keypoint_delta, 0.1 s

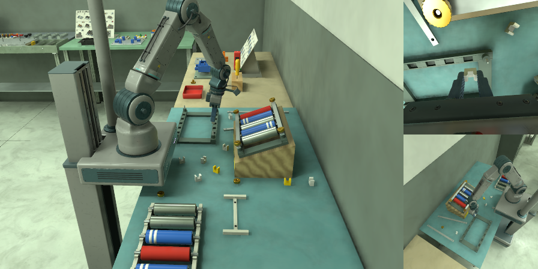R 33 678 1484, -15 99 1, -13 -1 -99, 23. Base. Camera 1637, -1 46 89, 100 3 0

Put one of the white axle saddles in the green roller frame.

R499538506498500493503501509 B500500500
